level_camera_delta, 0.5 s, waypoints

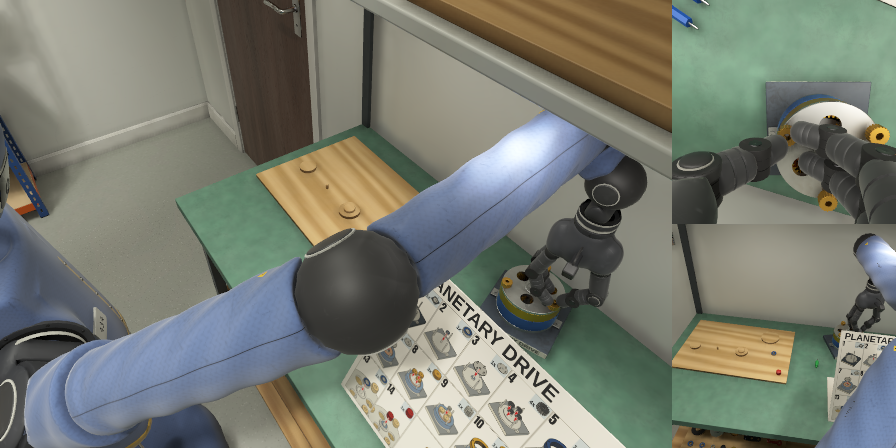R 381 727 535, 0 100 -1, -76 1 65, 5, tips 0 -8 174, 15 15 175, -15 25 178. Base. Camera 844, -1 71 71, 100 2 0

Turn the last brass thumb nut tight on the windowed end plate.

R502502494501611499495t500500500i500491496m500500500 B500500500
